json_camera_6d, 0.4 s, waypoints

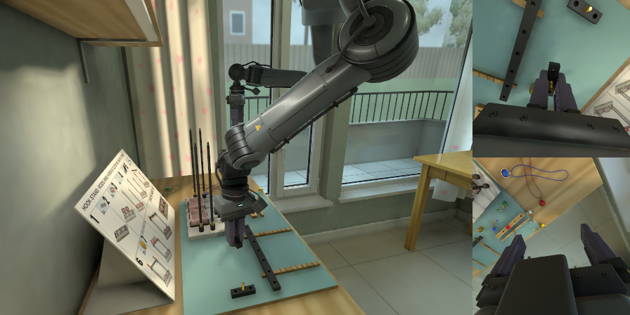R 8 -162 1078, 2 96 30, 24 -29 93, 94. L -4 212 631, 0 96 29, -87 14 -47, 15. Base. Camera 472, -2 -95 -30
{"right": {"position": [0.008, -0.162, 1.078], "rotation": [-0.970, -0.052, 0.236, 0.241, -0.292, 0.926], "gripper": 0.094}, "left": {"position": [-0.004, 0.212, 0.631], "rotation": [0.492, 0.258, -0.831, -0.871, 0.142, -0.471], "gripper": 0.015}, "base": [0.000, 0.000, 0.000]}

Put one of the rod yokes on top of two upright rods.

{"right": {"position": [0.008, -0.162, 1.079], "rotation": [-0.970, -0.053, 0.236, 0.241, -0.293, 0.925], "gripper": 0.094}, "left": {"position": [0.001, 0.071, 0.692], "rotation": [0.806, 0.258, -0.533, -0.572, 0.107, -0.813], "gripper": 0.009}, "base": [0.000, 0.000, 0.000]}
